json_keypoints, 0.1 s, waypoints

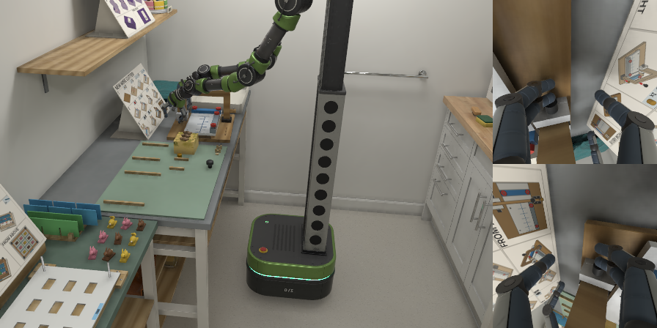R 670 -179 63, 34 32 -89, -91 -14 -40, 59, tips 0 -39 146, 12 37 146, -12 37 147. L 663 -54 53, 25 -27 -93, 97 0 26, 59, tips 0 39 145, 12 -37 147, -12 -37 147. Base. Camera 68 2134 949, 8 -88 -46, -99 -11 3
{"right": {"points": [630.0, -217.8, 169.5, 706.2, -173.7, 78.9, 634.5, -185.1, 47.6], "thumb": [0.0, -38.9, 145.6], "index": [11.5, 37.3, 146.5], "middle": [-11.5, 37.4, 146.6]}, "left": {"points": [632.8, -21.6, 164.8, 701.4, -53.6, 63.6, 625.1, -53.9, 42.9], "thumb": [0.0, 38.9, 145.3], "index": [11.5, -37.4, 146.6], "middle": [-11.5, -37.1, 146.7]}, "base": [0.0, 0.0, 0.000]}

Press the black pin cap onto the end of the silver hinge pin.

{"right": {"points": [633.8, -227.6, 168.0, 680.4, -183.5, 65.8, 657.6, -187.7, 56.7], "thumb": [0.0, -3.7, 134.0], "index": [11.5, 9.3, 139.8], "middle": [-11.5, 8.6, 140.0]}, "left": {"points": [634.0, -19.2, 164.5, 702.6, -51.1, 63.6, 627.4, -52.0, 42.9], "thumb": [0.0, 39.1, 145.3], "index": [11.5, -37.8, 146.7], "middle": [-11.5, -34.6, 146.7]}, "base": [0.1, 0.2, 0.000]}
